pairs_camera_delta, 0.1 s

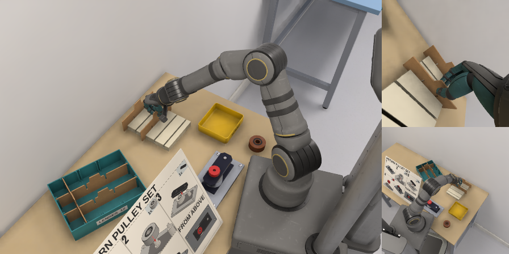R -122 -49 1398, 8 51 86, -84 -42 33, 14, tips 12 26 104, 17 53 105, 3 52 105. Base. Camera 1981, 1 -64 -77

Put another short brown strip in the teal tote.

position x=+0 y=+0 z=+0 grip=-3 thumb thumb_x=+0 thumb_y=+2 thumb_z=+0 index index_x=+0 index_y=-3 index_z=+0 middle middle_x=+1 middle_y=-3 middle_z=+0 | base forward=+0 left=+0 turn_left=+0.0
